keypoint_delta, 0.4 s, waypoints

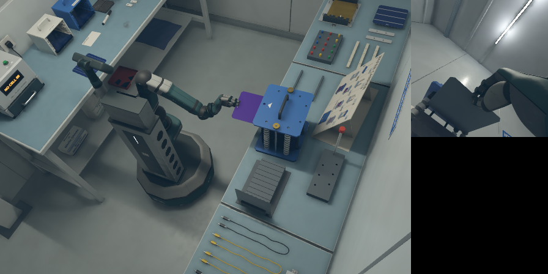R -62 1360 1004, 92 -10 -38, -8 -100 5, 0, tips 15 42 123, 23 52 125, 5 52 125. Base. Camera 1564, -14 85 52, 99 16 0

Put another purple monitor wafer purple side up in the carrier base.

R571498476498537501504527499t503519492i497489495m500491495 B500500500
